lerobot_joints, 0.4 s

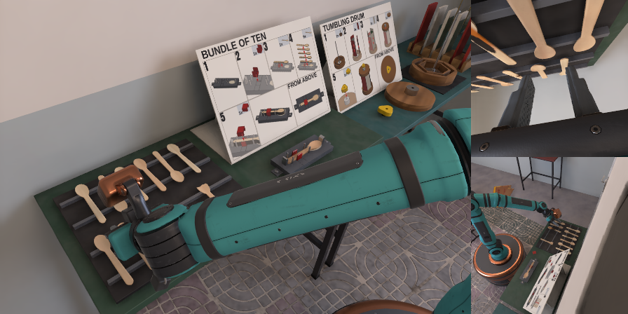R joints -58 -1 121 -65 39 91, 513 491 57, 77 16 -62, -21 98 -1, 37. Camera 42 538 618, 64 -39 -65, -49 -87 4
{"j1.pos": -58.3, "j2.pos": -1.2, "j3.pos": 120.7, "j4.pos": -64.6, "j5.pos": 39.0, "j6.pos": 91.1, "grip.pos": 34}

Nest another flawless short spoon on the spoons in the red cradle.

{"j1.pos": -58.1, "j2.pos": -1.2, "j3.pos": 120.8, "j4.pos": -64.7, "j5.pos": 38.8, "j6.pos": 91.0, "grip.pos": 34}
